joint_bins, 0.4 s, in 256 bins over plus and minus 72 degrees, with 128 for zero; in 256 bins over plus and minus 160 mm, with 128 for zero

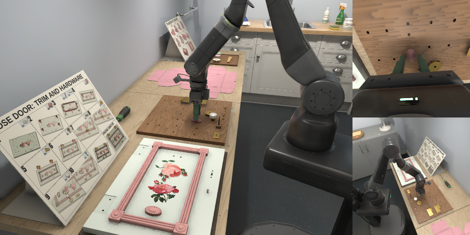R joints -14 41 103 0 36 -6, 483 42 32, 0 0 -100, 35 -94 0, 34. Torso joints 501. Base. Camera -24 922 545, 51 -73 -46, -82 -57 0

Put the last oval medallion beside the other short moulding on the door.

128 130 128 128 126 128 80 128 128 128 128
